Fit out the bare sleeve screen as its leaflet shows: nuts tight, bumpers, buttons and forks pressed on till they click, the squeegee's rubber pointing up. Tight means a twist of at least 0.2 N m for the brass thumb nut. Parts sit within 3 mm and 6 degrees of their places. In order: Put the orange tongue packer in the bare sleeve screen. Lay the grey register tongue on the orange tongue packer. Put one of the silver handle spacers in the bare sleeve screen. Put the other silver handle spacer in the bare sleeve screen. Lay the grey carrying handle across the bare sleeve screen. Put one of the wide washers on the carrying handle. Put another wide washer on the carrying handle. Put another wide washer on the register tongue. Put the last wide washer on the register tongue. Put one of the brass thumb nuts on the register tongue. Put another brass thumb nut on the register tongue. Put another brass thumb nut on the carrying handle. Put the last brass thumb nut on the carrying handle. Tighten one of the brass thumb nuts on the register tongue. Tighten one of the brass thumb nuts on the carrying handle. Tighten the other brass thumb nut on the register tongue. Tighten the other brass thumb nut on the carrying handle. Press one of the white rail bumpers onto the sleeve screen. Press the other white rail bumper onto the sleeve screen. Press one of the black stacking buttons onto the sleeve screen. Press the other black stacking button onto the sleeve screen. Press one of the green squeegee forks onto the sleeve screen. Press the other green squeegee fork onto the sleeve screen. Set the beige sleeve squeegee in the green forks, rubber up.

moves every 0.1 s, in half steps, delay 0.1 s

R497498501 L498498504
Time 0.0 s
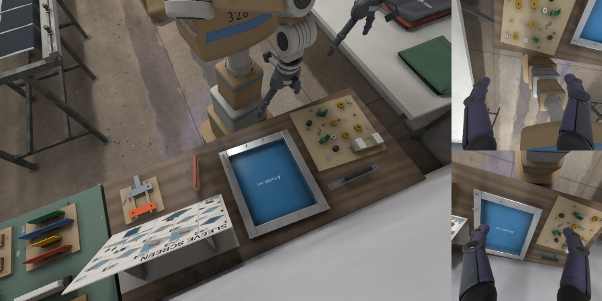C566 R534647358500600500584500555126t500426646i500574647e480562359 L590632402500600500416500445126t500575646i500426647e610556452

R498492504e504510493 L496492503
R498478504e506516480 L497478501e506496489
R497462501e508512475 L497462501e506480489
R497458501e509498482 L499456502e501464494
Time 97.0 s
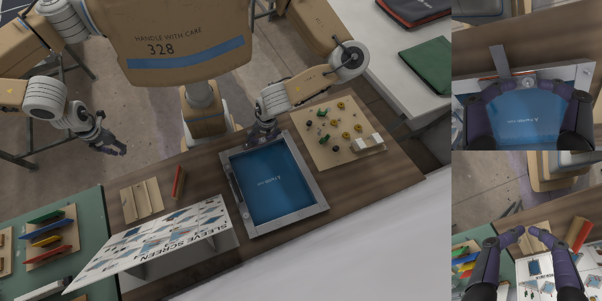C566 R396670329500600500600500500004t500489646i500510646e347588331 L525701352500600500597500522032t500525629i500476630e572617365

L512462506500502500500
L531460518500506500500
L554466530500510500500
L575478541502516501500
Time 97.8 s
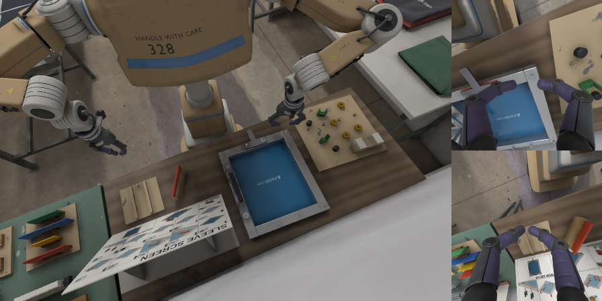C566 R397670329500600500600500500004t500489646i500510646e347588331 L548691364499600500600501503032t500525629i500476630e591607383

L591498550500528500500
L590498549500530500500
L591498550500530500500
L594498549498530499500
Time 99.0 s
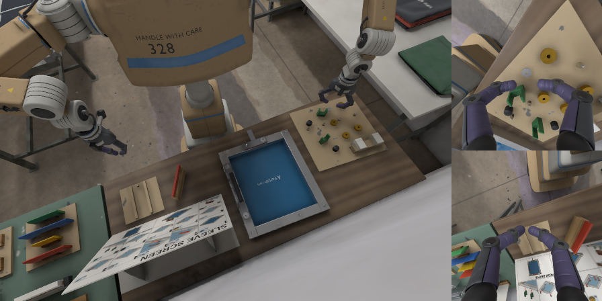C566 R397670329500600500600500500004t500489646i500510646e347588331 L599701390500600500589501455032t500525629i500476630e601592429

L498518504498500499500
L496506503
hold
hold
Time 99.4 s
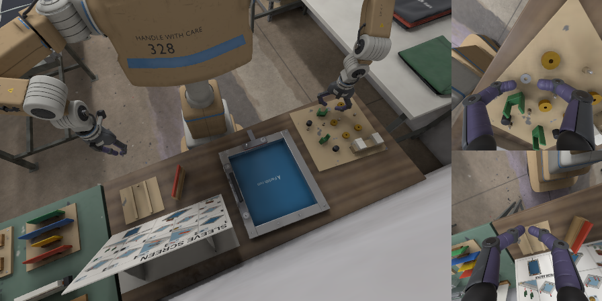C566 R397670329500600500600500500004t500489646i500510646e347588331 L599705390500600500589500454032t500525629i500476630e601595427

hold
L497502501t500494500i500505500
L495514502
L492518503
L494514503i500505500
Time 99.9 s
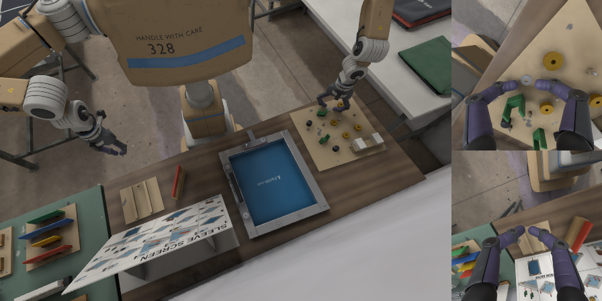C566 R397670329500600500600500500004t500489646i500510646e347588331 L598708390500600500589500454022t500519629i500481630e601596426

L496508503t500499500i500505500
L499502502t500498500
Lt500498501i500504501
Lt500497501i500504501
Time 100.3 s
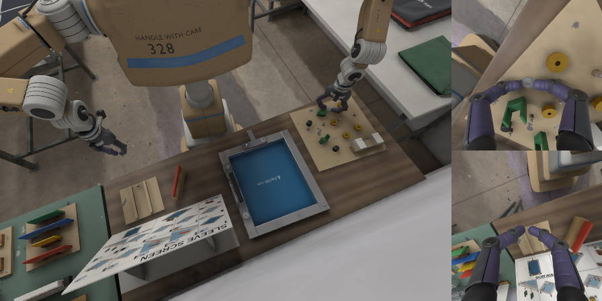C566 R397670329500600500600500500004t500489646i500510646e347588331 L598709390500600500589500454017t500518629i500485630e601596425

L499502502t500497501i500504501
Lt500497501i500504501
Lt500501500i500502500
Lt500498499i500504498
Lt500496498i500507496
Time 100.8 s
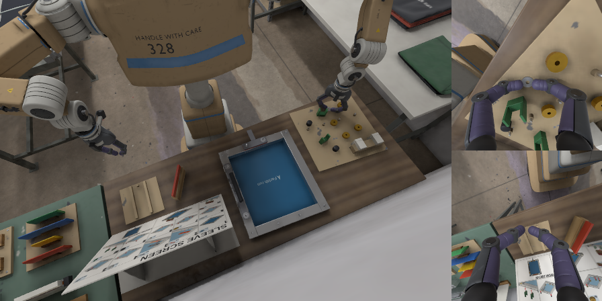C566 R397670329500600500600500500004t500489646i500510646e347588331 L598709390500600500589500454013t500517629i500487630e601596425

hold
L499490502t500495498i500508496
L499470502
L494448499
